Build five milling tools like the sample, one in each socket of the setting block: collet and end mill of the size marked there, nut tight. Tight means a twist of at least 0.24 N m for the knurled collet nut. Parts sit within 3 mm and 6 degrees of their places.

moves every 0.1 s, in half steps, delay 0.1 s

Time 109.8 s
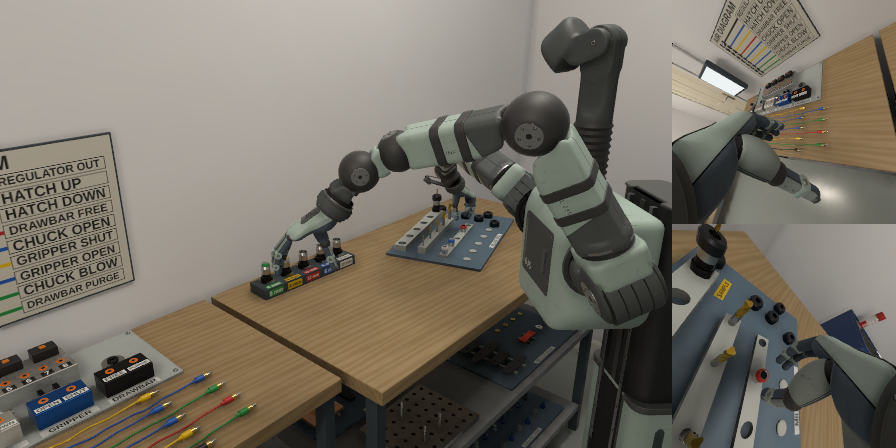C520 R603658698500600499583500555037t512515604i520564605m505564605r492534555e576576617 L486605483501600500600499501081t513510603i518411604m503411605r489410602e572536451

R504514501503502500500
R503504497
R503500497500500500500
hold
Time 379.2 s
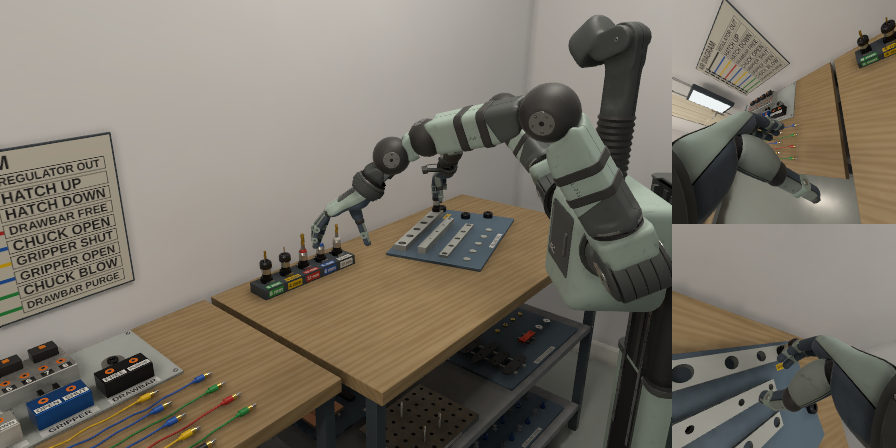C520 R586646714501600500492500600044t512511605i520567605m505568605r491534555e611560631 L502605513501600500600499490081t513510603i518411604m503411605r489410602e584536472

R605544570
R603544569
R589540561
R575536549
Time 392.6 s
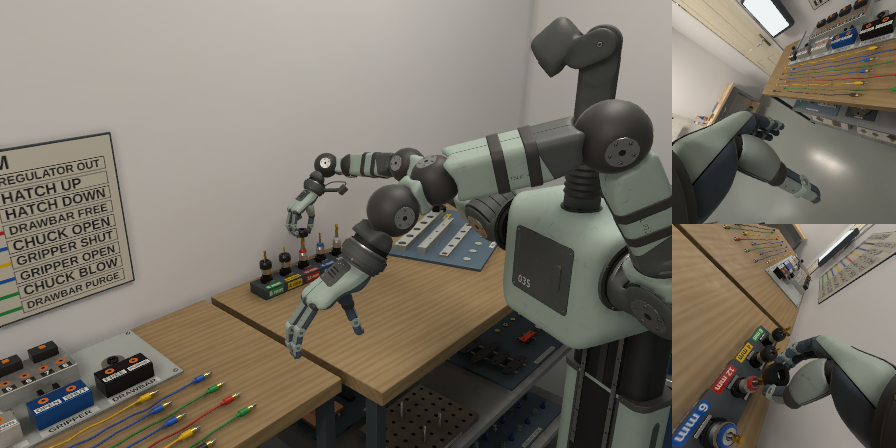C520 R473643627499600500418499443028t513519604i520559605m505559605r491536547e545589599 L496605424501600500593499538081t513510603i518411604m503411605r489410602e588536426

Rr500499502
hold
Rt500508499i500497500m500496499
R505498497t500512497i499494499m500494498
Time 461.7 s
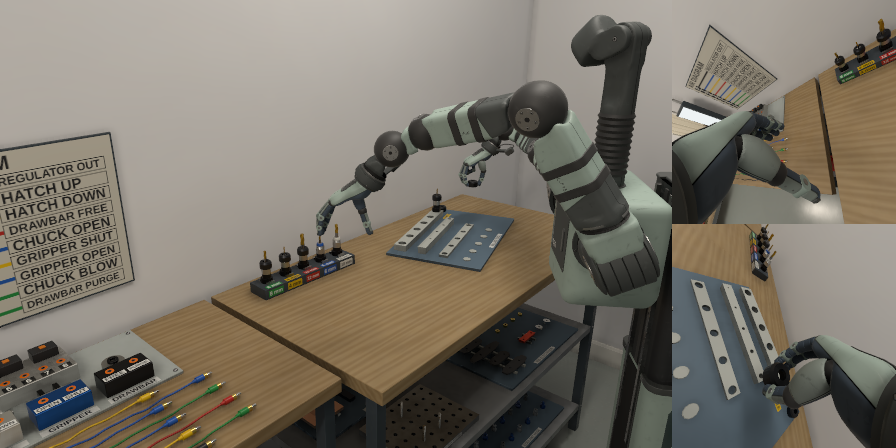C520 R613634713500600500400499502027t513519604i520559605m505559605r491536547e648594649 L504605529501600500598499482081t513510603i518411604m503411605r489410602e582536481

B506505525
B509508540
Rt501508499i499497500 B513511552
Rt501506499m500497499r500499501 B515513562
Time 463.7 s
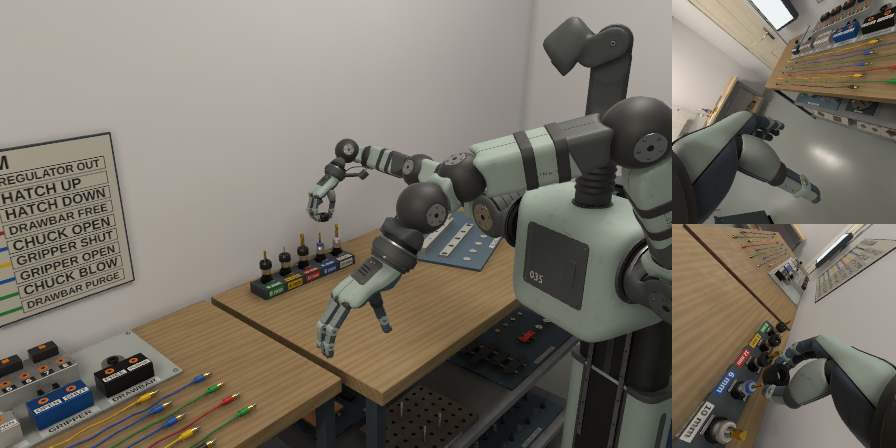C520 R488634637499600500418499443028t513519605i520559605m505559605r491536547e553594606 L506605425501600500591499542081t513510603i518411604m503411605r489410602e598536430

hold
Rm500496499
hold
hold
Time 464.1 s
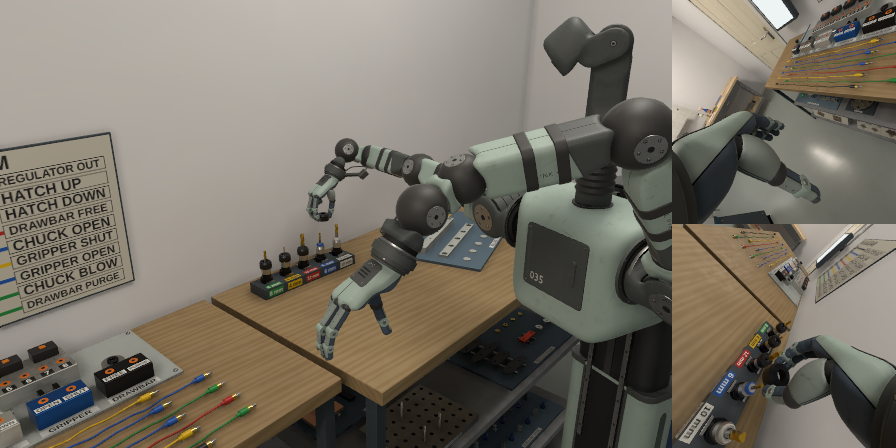C520 R488634637499600500418500443028t513518605i520559605m505559605r491536548e553594606 L506605424501600501591499542081t513510603i518411604m503411605r489410602e598536430

hold
R495512503500504500500
R486530507500508500500e494506496
R487538509e492514497
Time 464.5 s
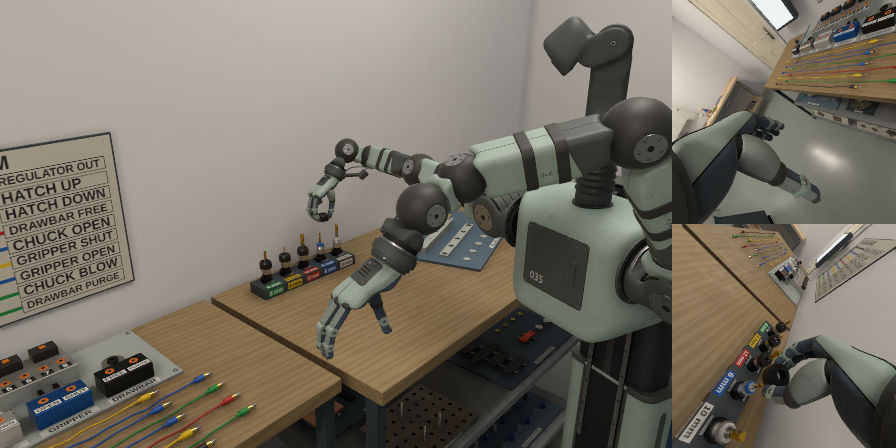C520 R487635637499600500417499444028t513518605i520559605m505559605r491536548e553594605 L506605424501600500591499542081t513510603i518411604m503411605r489410602e598536430

R494532505500504500500e493518499
R501518502
hold
R504496496501500502500
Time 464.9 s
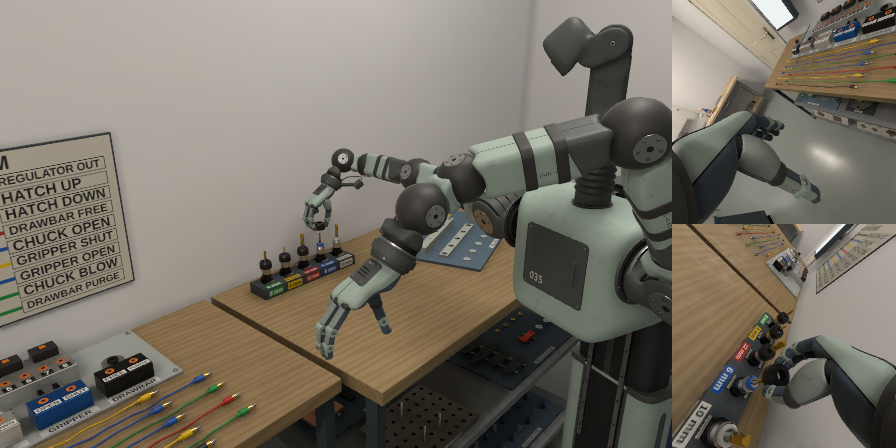C520 R485642639500600500415500447028t513518605i520559605m505559605r491536548e552597605 L506605424501600500591499542081t513510603i518411604m503411605r489410602e598536430

R504496496
hold
hold
hold
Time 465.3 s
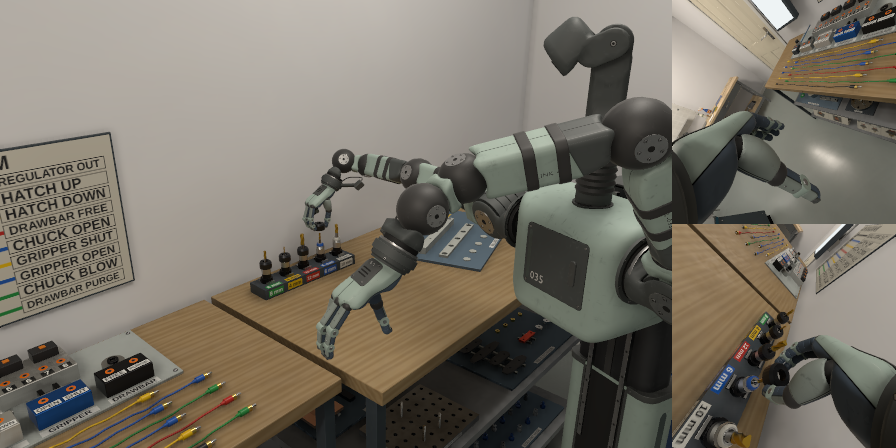C520 R485642639499600500415499447028t513518605i520559605m505559605r491536548e552597605 L506605424501600501591499542081t513510603i518411604m503411605r489410602e598536430

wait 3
R504508496
R506522495
R506528495
R505528497
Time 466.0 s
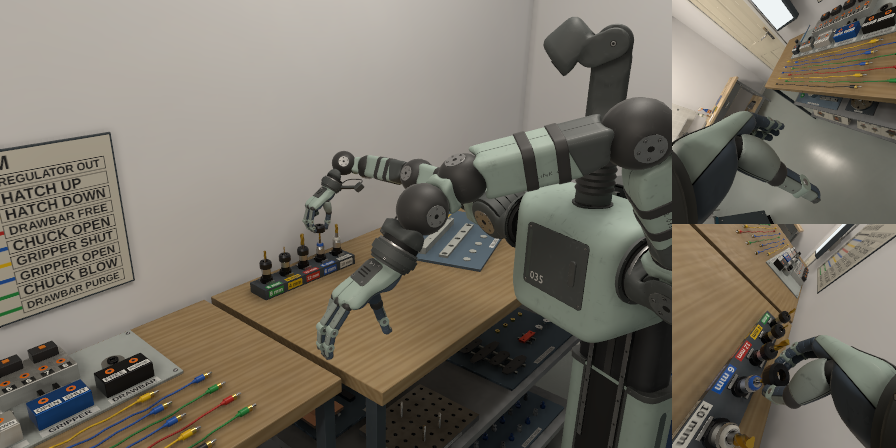C520 R485644639499600500415500447028t513518605i520559605m505559605r491536548e552597605 L506605424501600501591499542081t513510603i518411604m503411605r489410602e598536430

R504524498
R505522497
R505520497
R505522497
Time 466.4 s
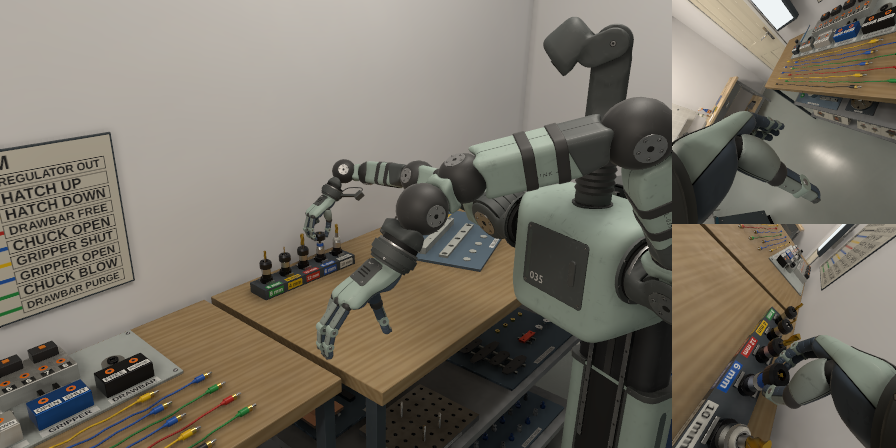C520 R485651639499600500415500447028t513518605i520559605m505559605r491536548e553599605 L506605424501600500591499542081t513510603i518411604m503411605r489410602e598536430

R503518496
R505514497
R505506497
hold
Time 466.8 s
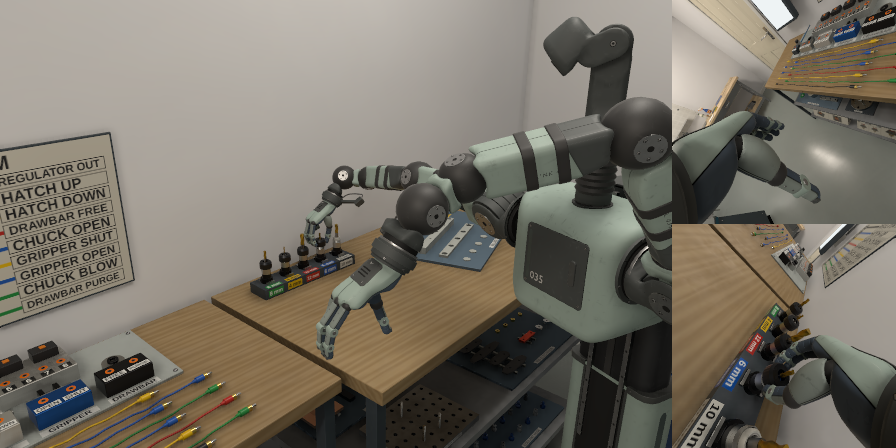C520 R485654639499600500415499447028t513518605i520559605m505559605r491536548e553599605 L506605424501600500591499542081t513510603i518411604m503411605r489410602e598536430

R505500497
hold
hold
R504500500502514499500
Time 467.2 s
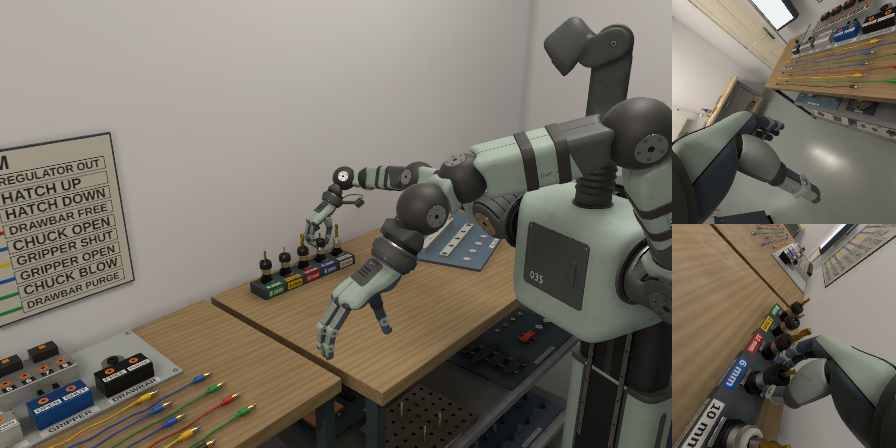C520 R485655639499600500415499447028t513519605i520559605m505559605r491536548e553599605 L506605424501600501591499542081t513510603i518411604m503411605r489410602e598536430

R504498500502530499500e492490497
R504500498500538500500t501508499i500496500m499496499
R504502496497538499500e464444473
R505498497497538499500
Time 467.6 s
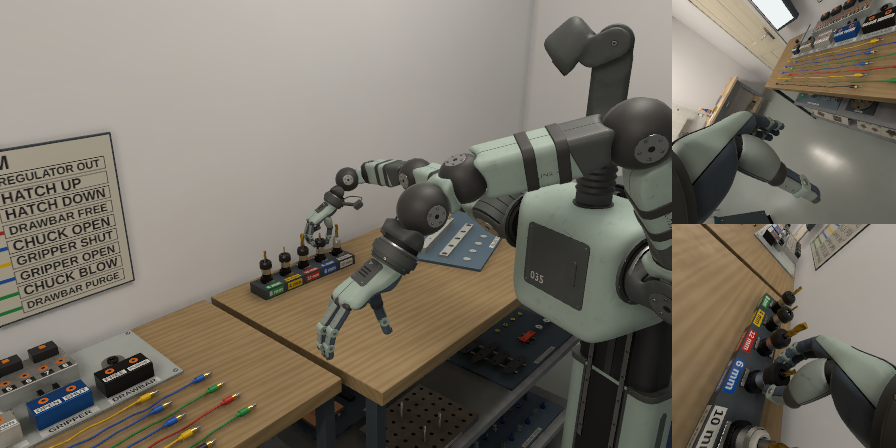C520 R485655638500600501406500465028t513519605i520559605m505559605r491536548e551597604 L506605424501600501591499542081t513510603i518411604m503411605r489410602e598536430

R506494499498540501500t502506499i500498499m500497499
R504494498501552502500t502504499m501498499r500499501
R504494498502568499500t501503499i499498499r500499502
R505494497502576499500i499498500m500498500r500499502
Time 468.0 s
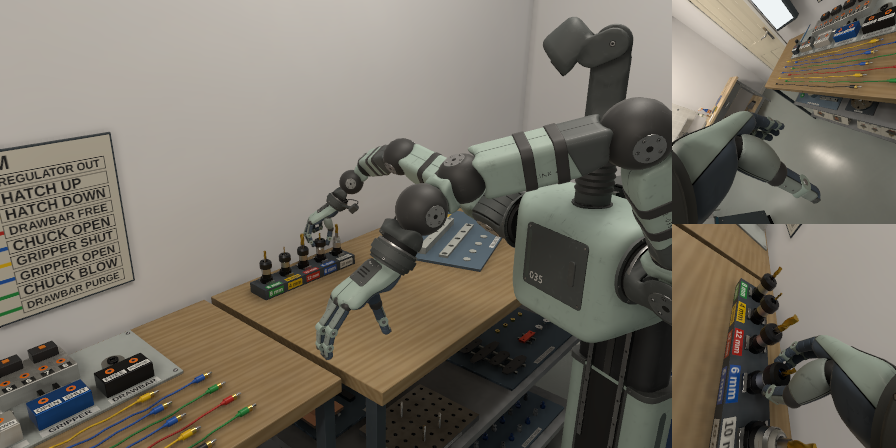C520 R484655639499600500400499498028t513518605i521559605m505559605r491536548e540581594 L506605424501600500591499542081t513510603i518411604m503411605r489410602e598536430

R505496497500590500500t501507499i499496500m500497500
R504496498500606500500t502512498i499494499m500494499
R504496498501614497500t502513498i499493499m500494498r500501498
R504498498501618497500t502510498i499495499m500495498
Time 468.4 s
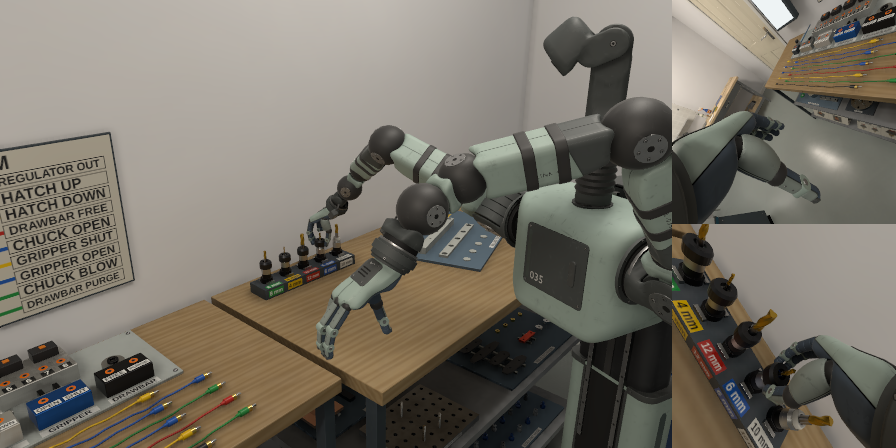C520 R484654638499600500421499562027t513519605i521559606m505559606r491535550e530569575 L506605424501600500591499542081t513510603i518411604m503411605r489410602e598536430

R504498500501618497500t501506499i499496499m500497499
R504496500501620497500t501504499i499497499
R503496501502618499500t501503499m500498499r500499501
R502496499502618499500t500503499i499498499r500499502
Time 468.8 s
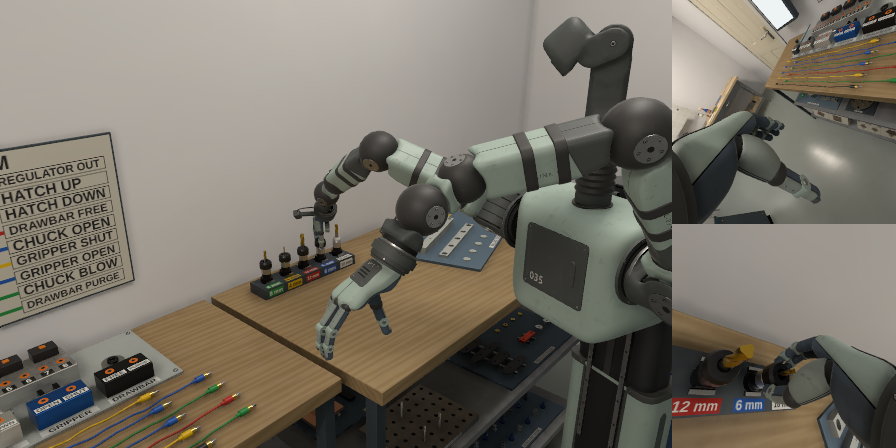C520 R484654638501600500494500600028t513518605i521560605m505559605r491536548e524570562 L506605424501600501591499542081t513510603i518411604m503411605r489410602e598536431

R504496498502606499500r500499503
R504496498502586499500t501507499i500497499m500498499r500500502
R504496498500558500500t501503500i500499500m500499500r500500499
R504496498500530500500t501500500i500500501m500500501
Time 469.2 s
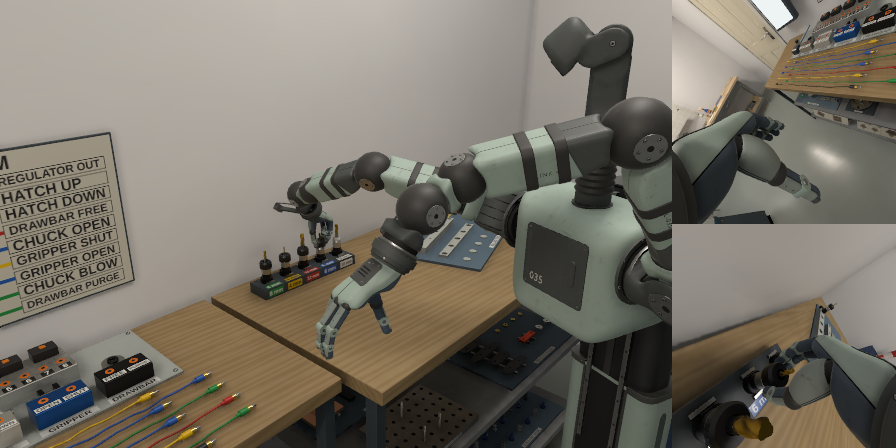C520 R484654638501600500560499580029t512518604i520559605m505559605r491535551e522583567 L506605424501600500591499542081t513510603i518411604m503411605r489410602e598536431

R504496500500512500500t501499500i500501500m500501500
Rt501499500i500501500
Rt501499500i500502500m500501500
R504498498t501498500i500503500m500503500
Rt501495500i500505500m500506500r500500501
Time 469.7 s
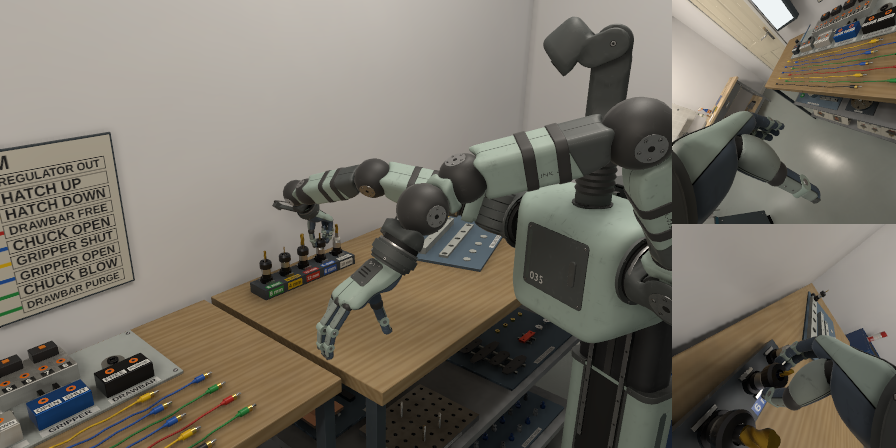C520 R484654638501600500566499575033t512515605i520561605m505560605r491535549e522587569 L506605424501600501591499542081t513510603i518411604m503411605r489410602e598536430

Rr500499503
Rt500498500r500499505
R504498498500494500500
R502498499500468500500r500500503
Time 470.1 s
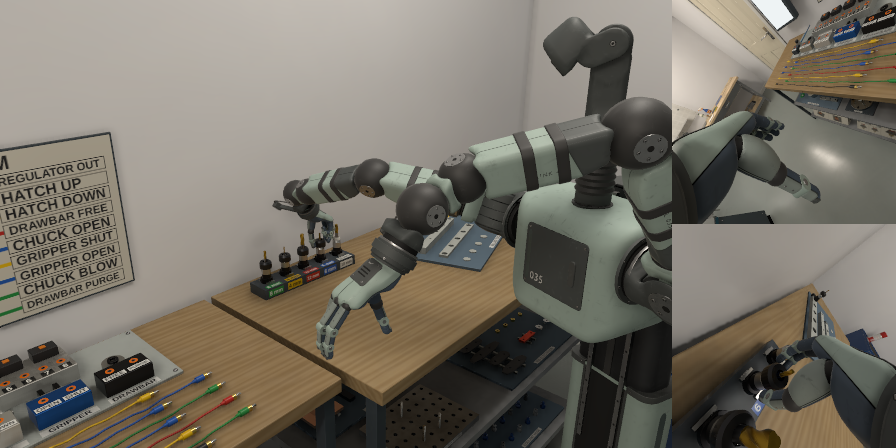C520 R485654638501600500566499575041t513512605i520565605m505566605r491534552e522587569 L506605424501600500591499542081t513510603i518411604m503411605r489410602e598536430

R502498499500438500500
R504498498499410503500i500501500e504430458
R505496497499390503500
R505496497499384503500
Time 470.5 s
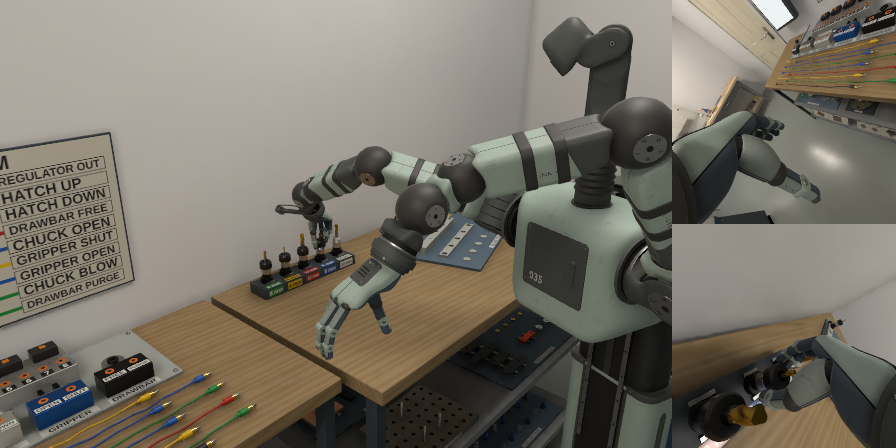C520 R484655639501600500531499595042t513512605i520566605m505566605r491534555e522577563 L506605424501600500591499542081t513510603i518411604m503411605r489410602e598536430

R503498501499380503500r500500501
R501498502499380503500
R504498503501380502500
R503498501501380502500
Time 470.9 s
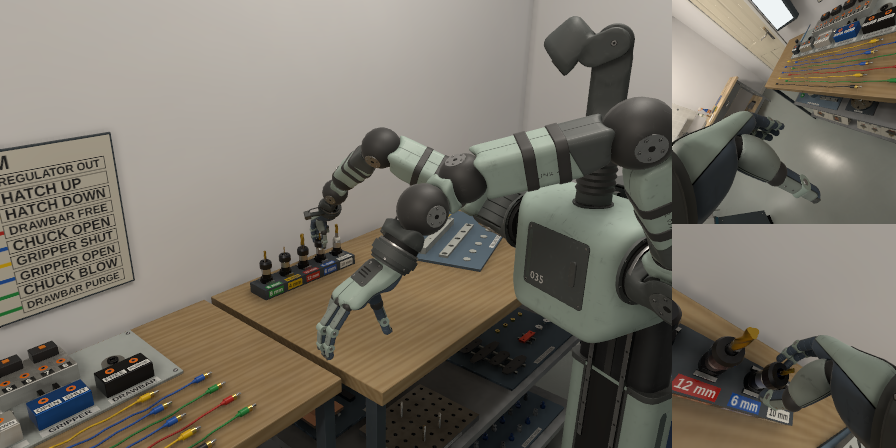C520 R484654638501600500449500586042t513512605i520566605m505566605r491534556e526568565 L506605424501600501591499542081t513510603i518411604m503411605r489410602e598536431

R503498501499382503500
R503498501498388501500
R504500500498396501500t500501500i500499500m500499500e571566616
R504500498498412501500t500505500i500496500m500496500e580572607
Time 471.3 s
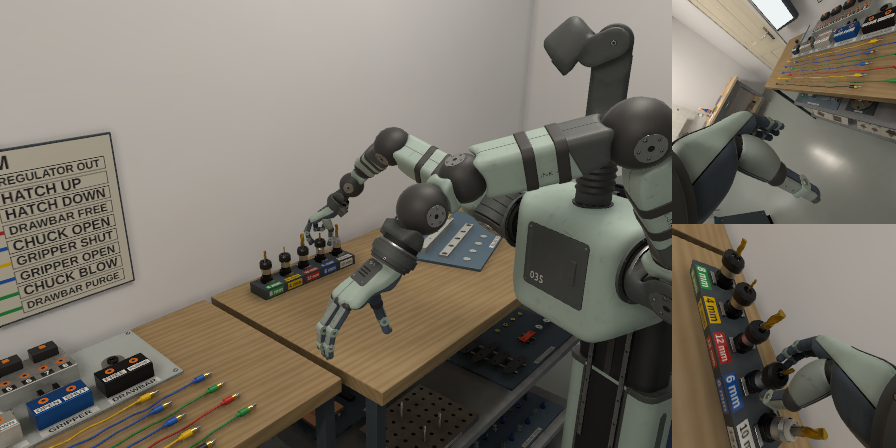C520 R484654639500600501402500520042t513512605i520566605m505566605r491534556e535573584 L506605424501600501591499542081t513510603i518411604m503411605r489410602e598536430

R504500498499430503500i500495500m500495500
R503498496501444502500t500505500i500495500m500495500e559596565
R504498498503452501500t500505500i500496500m500496500
R503496501501458502500t500508498i499497499m500497499r500500499
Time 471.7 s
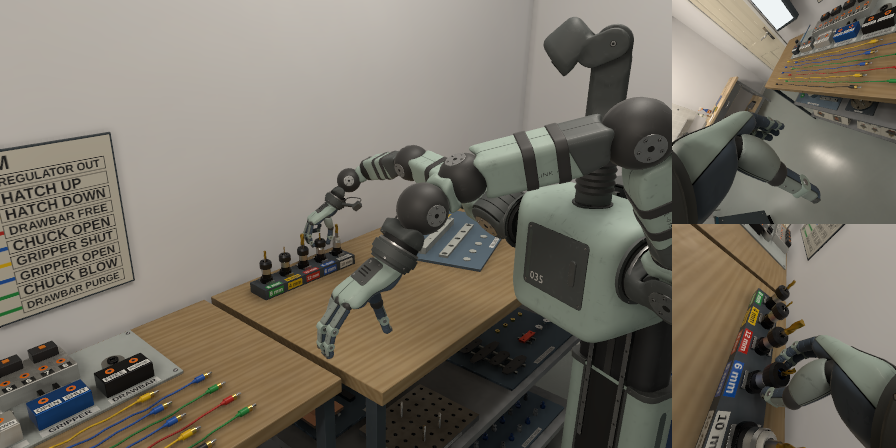C520 R484655638500600500406500467033t513516605i520562605m505561605r491534556e549590602 L506605424501600500591499542081t513510603i518411604m503411605r489410602e598536430

R506496499t501520495i499492498m500492497r500500497
R504496496499504498500t502522493i498489497m500491496
R504496496502528499500t502522493i499487497m500489496r500500498e488462490
R505496493500542500500t502515496i499490498m500492498r500500498e471426477
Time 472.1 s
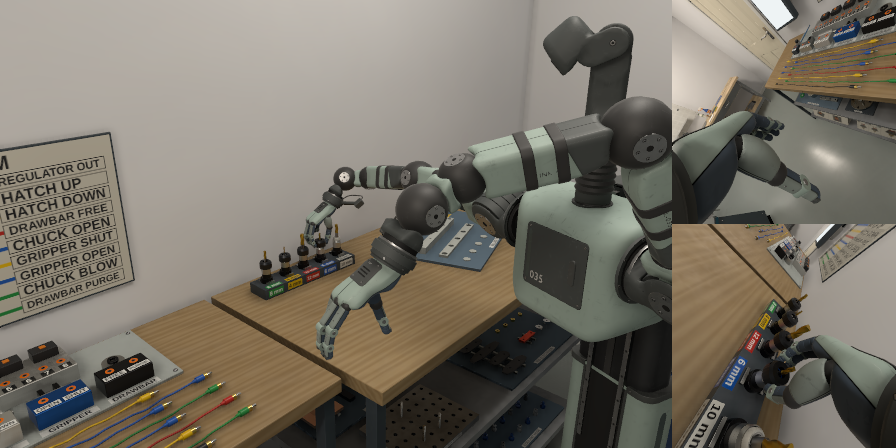C520 R484655639500600501412500453026t513520604i520560605m505558604r491534553e552598605 L506605424501600500591499542081t513510603i518411604m503411605r489410602e598536430

R506496495498548501500t501513497i499491499m499494499r500500498e459404458
R505494497498554501500t503513497i499493499r500500498e458408447
R504494498500570500500t503512498i499494499m500495499r500500498
R504496498502582499500t503510498i499495499r500501498
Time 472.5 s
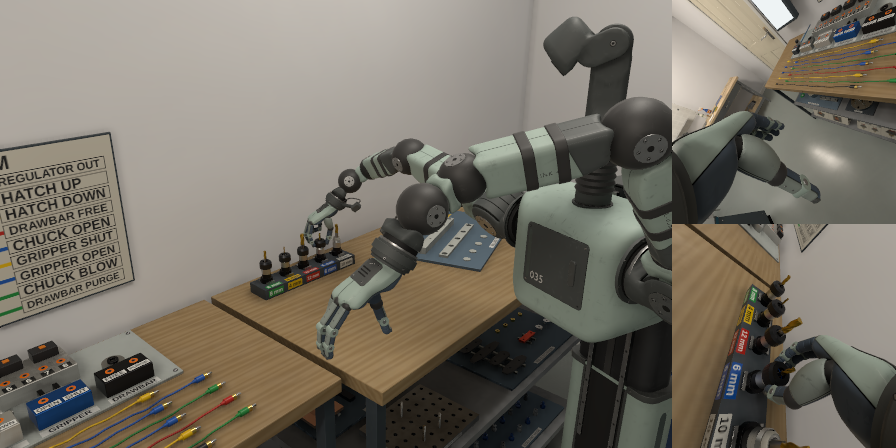C520 R484655639499600500401499484027t511520604i520559605m505558605r491534551e545580597 L506605424501600500591499542081t513510603i518411604m503411605r489410602e598536430

R504496498501596497500t503505499i499497499m500498499r500501498
R503496496501608497500t503504499
R503496496501616497500t502503500i499498500m500499500
R503496496502616499500t502505499i499497499r500500501
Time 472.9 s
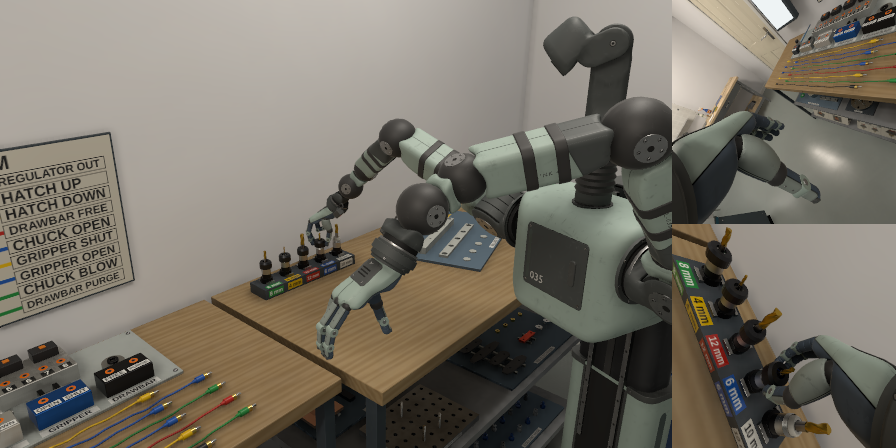C520 R484655639500600500413500550028t513519604i520560605m505559605r491535549e536566580 L506605424501600500591499542081t513510603i518411604m503411605r489410602e598536430

R501498497502620499500t502510498i499494499m500496499r500501500
R502498499502620499500i500495499r500501499
R500498500502620499500t502510498i500494499m500495498
R499498498502620499500
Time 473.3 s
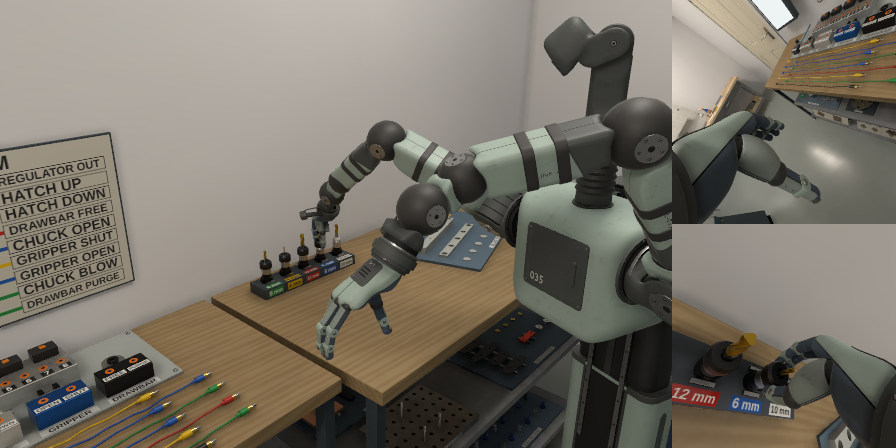C520 R485654639501600501479500598028t513519604i520559605m505558605r491536549e528566567 L506605424501600501591499542081t513510603i518411604m503411605r489410602e598536430

R501500497500610500500t502509498i499495499r500500499
R501500497500592500500m499497499
R504498498500566500500t501504500i500498500m500498500
R504498498498536501500t501500500i501500500m501500500r500500501
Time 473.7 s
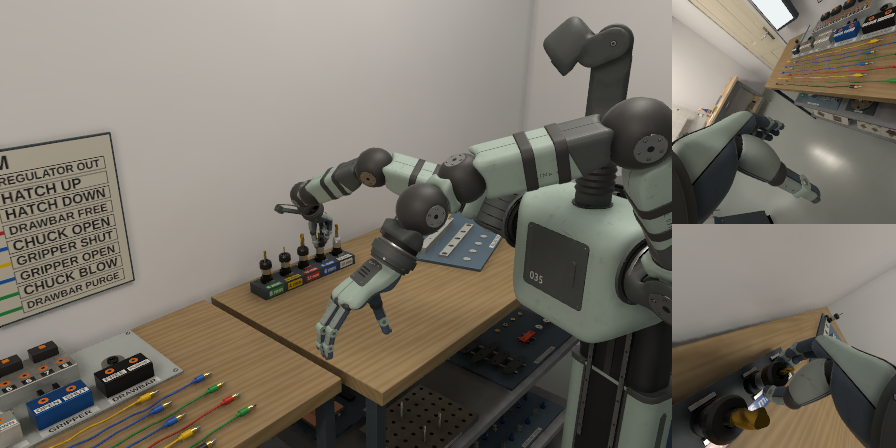C520 R484655638501600501552499585027t512519604i520559605m505558605r491536547e522583568 L506605424501600500591499542081t513510603i518411604m503411605r489410602e598536431

R504498498498516501500t501500500i500501500m500501500
Rt501500500m500501500
Rt501499500i500501500m500501500
Ri500501500m500501500
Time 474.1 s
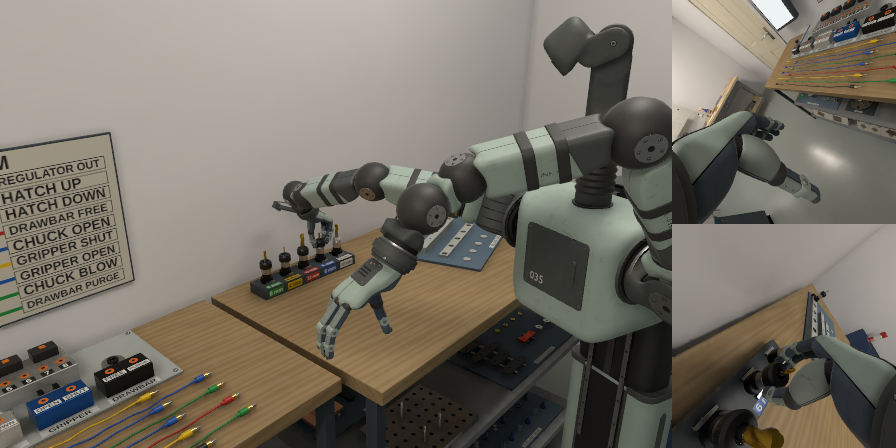C520 R484655638501600501566499575031t512517605i520560605m505560605r491536548e522590570 L506605424501600500591499542081t513510603i518411604m503411605r489410602e598536430

Rt500495500i500505500m500505500
Rt500495500i500505500m500507500r500499503
Rt500497500m500505500r500498505
R505498497500496500500m500502500r500498505
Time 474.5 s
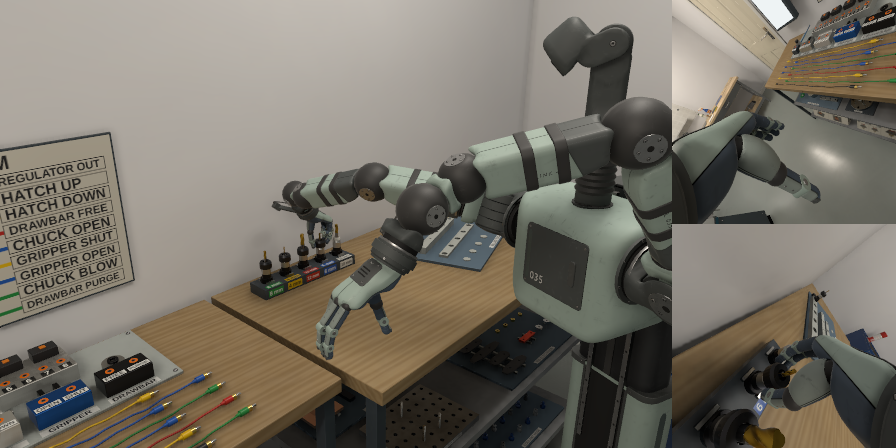C520 R484655638501600500566499575039t512513605i520565605m506565605r491536549e522590570 L506605424501600500591499542081t513510603i518411604m503411605r489410602e598536430

R504498498500474500500r500499504
R502498499498446501500
R504496498498414501500
R506496499501392502500e526404485
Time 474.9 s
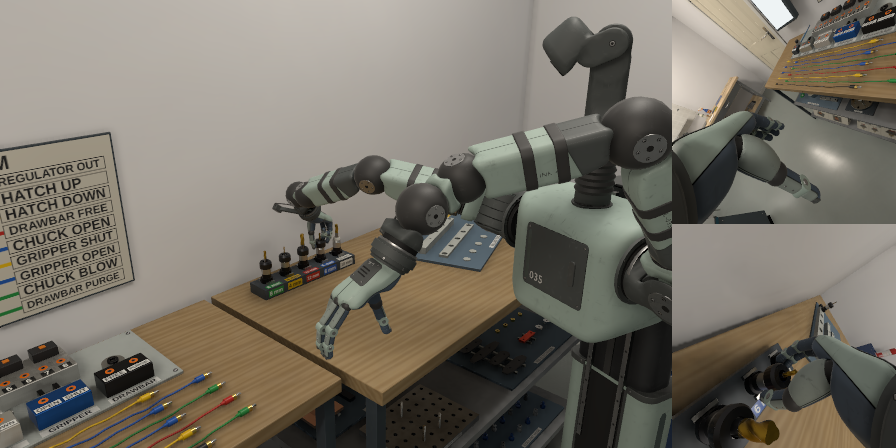C520 R484655639501600500551500586041t512512605i520566605m506567605r491534555e522583568 L506605424501600500591499542081t513510603i518411604m503411605r489410602e598536430

R506496499499382503500
R504498498499380503500
R502498499499380503500
R503498501499380503500
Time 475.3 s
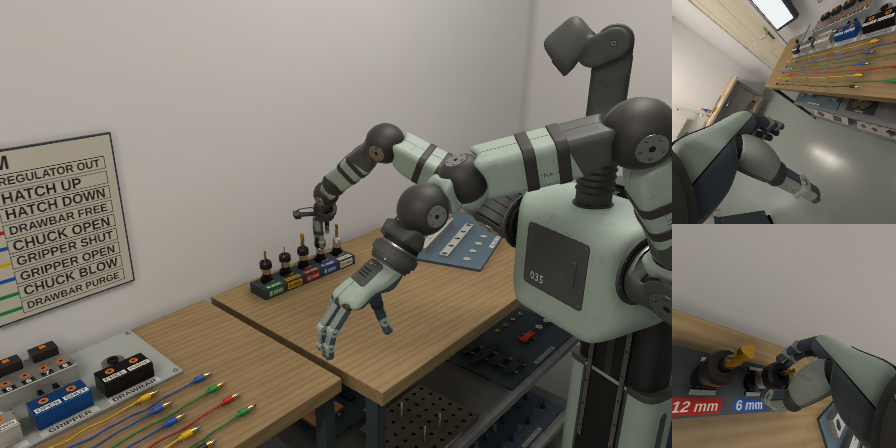C520 R484654638501600500473500596041t512512605i520566605m506567605r491534555e529565568 L506605424501600501591499542081t513510603i518411604m503411605r489410602e598536430

R503498501499382503500r500500501
R503498501499380503500
R503498501499388503500
R504500500499396503500
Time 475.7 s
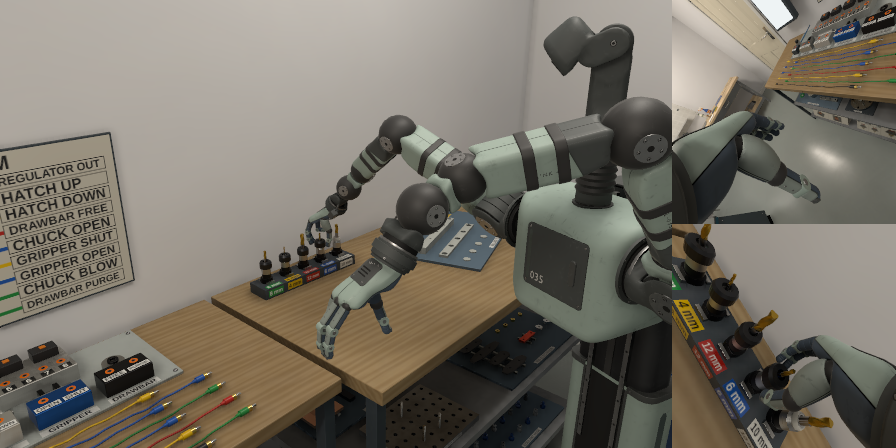C520 R484654638500600501410500543041t512512605i520566605m506567605r491534556e538566582 L506605424501600501591499542081t513510603i518411604m503411605r489410602e598536430

R504500498500408500500t500503500i499496500m500497500
R504500498500422500500t500505500i499495500m500495500e554596576
R504500498500434500500t500505500i500495500m500495500
R504500498501446502500t500505500i500496500m500495500
